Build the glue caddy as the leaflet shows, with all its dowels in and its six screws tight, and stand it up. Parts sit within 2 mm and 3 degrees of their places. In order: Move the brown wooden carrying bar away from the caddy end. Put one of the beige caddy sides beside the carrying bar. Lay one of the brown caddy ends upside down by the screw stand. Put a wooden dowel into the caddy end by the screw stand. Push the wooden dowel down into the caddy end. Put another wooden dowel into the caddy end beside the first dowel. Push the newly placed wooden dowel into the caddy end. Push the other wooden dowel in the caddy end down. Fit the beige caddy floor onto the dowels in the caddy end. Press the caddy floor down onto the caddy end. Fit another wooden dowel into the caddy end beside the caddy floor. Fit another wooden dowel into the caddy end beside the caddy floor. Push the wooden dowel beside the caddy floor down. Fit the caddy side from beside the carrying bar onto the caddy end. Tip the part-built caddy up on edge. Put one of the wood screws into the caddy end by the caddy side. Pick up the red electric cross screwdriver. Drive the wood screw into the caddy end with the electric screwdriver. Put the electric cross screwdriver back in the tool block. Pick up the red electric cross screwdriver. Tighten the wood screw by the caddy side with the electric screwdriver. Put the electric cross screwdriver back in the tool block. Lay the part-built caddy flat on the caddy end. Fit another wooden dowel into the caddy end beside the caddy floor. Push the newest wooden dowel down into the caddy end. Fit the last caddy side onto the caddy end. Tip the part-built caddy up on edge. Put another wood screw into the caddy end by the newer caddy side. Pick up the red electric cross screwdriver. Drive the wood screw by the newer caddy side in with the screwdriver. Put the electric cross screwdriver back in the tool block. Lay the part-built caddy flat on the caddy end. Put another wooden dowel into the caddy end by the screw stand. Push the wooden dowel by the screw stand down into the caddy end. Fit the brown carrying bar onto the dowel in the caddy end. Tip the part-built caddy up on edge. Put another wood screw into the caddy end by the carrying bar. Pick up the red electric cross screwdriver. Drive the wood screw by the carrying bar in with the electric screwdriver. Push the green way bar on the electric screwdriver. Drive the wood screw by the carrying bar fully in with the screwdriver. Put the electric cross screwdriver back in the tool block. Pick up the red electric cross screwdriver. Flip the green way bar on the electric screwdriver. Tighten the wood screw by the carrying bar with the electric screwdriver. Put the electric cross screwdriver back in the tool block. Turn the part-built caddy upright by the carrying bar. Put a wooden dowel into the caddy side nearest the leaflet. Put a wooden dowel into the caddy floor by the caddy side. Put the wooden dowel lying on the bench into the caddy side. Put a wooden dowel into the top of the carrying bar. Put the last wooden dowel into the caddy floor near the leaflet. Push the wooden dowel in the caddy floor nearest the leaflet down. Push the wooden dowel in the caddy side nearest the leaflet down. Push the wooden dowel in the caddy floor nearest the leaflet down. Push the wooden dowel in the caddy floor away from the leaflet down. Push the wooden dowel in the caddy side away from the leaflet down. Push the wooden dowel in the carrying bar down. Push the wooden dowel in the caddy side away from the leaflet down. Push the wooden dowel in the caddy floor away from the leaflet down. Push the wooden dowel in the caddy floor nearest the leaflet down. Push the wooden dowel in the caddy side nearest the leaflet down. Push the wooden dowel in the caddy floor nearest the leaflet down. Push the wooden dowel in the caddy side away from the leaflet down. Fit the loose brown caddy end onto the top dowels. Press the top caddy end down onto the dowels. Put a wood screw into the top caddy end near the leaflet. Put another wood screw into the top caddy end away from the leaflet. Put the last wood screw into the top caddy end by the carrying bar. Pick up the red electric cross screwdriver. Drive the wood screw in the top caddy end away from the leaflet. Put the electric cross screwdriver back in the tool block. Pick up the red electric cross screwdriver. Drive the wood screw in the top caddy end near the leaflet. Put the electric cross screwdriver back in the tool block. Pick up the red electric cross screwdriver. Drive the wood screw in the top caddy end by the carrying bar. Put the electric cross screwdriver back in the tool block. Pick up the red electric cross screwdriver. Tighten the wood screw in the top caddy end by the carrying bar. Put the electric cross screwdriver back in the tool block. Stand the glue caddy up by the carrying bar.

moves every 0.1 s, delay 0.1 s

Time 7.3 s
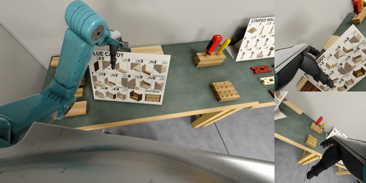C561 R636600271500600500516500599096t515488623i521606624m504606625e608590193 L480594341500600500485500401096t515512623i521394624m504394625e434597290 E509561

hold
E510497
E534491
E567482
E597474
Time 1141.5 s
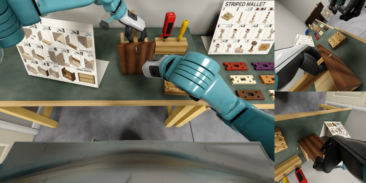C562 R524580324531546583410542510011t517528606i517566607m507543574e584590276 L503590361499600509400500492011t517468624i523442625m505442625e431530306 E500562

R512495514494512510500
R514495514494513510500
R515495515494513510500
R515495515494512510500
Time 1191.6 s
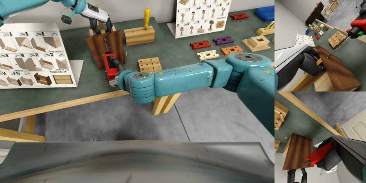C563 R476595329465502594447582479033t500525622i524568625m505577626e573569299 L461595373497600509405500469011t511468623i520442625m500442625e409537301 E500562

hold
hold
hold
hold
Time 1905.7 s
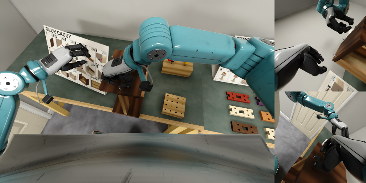C562 R481590303500600500403500524008t518530606i518564608m506543574e575557302 L447585330543565563438572468021t515471624i521436626m504435625e393594229 E500562

hold
hold
R501493501
R504485503500501500500
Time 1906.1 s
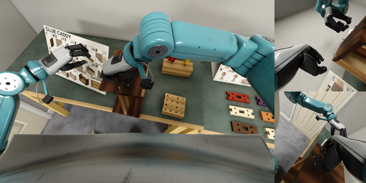C562 R482588303500600500403500524008t518530606i518564608m506543574e575556302 L447585330543565563438572468021t515471624i521436626m504435625e393594229 E500562

R513484509500504500500
R523487515500508500500
R532491520500510500500
R536494523500510500500
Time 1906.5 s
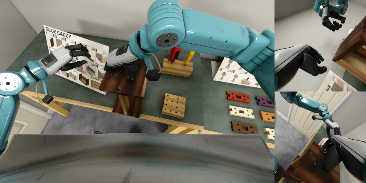C562 R489582308500600500405500532008t518530606i518564608m506543574e584552301 L447585330543565563438572468021t515471624i521436626m504435625e393594229 E500562

R535496524500510500500
R533496524500511500500
R533496523500511500500
R534497523500511499500
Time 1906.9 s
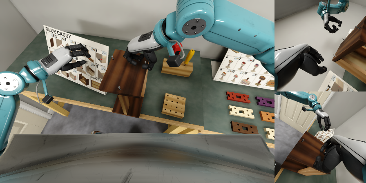C562 R502580317500600500410500544008t518530606i518564608m506543574e593551297 L447585330543565563438572468021t515471624i521436626m504435625e393594229 E500562

R532498524500511499500
R529500525500512500500
R526502526500514500500
R523503526500515500500
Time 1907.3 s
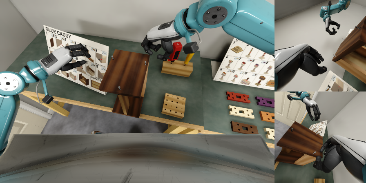C562 R516579327500600500419500559008t518530606i518564608m506543574e602550291 L447585330543565563438572468021t515471624i521436626m504435625e393594229 E500562

R521504526500516500500
R521505527500516499500
R521505528501515499500
R520504529501515500500e502497500
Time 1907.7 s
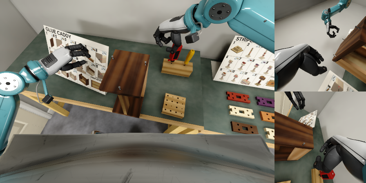C562 R525581338500600499435501576008t518530606i518564608m506543574e605550289 L447585330543565563438572468021t515471624i521436626m504435625e393594229 E500562

R520504528500516500500
R521503527500516500500
R521504526501515500500
R521506527501515499500
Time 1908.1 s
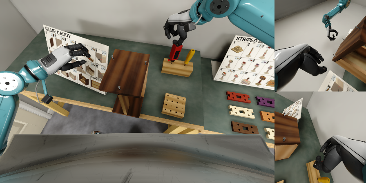C564 R540581353500600499456500590008t518530606i518564608m506543574e610548291 L452584331542565563438572468021t515471624i521436626m504435625e398592229 E500562

R521505527500515499500
R522505527500515500500
R521507528501514500500
R518511528501511500500
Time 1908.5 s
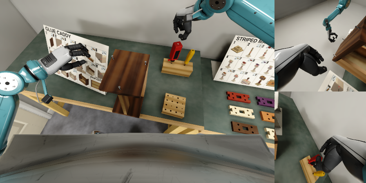C564 R548583364500600499475501597008t518530606i518564608m506543574e608548293 L452584331542565563438572468021t515471624i521436626m504435625e398592229 E500562

R516516529501507499500
R516520529
R512520525500500500500
R508517519
